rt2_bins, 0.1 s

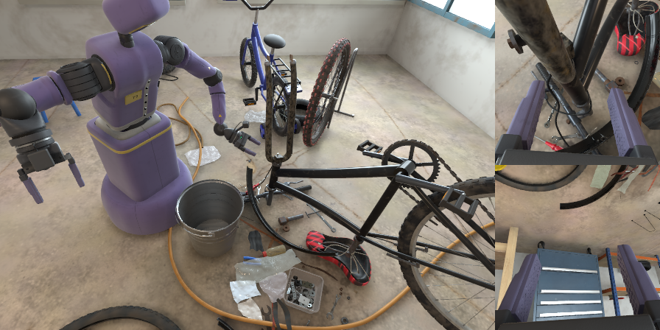R 405 -384 715, 45 -12 -88, 26 97 0, 68. L 402 338 370, 83 38 -42, 32 -93 -20, 56. Camera 941 -456 1158, -43 59 -68, 79 61 3

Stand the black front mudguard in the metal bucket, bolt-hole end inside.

0 128 128 128 128 128 128 0 128 132 126 119 119 137 45
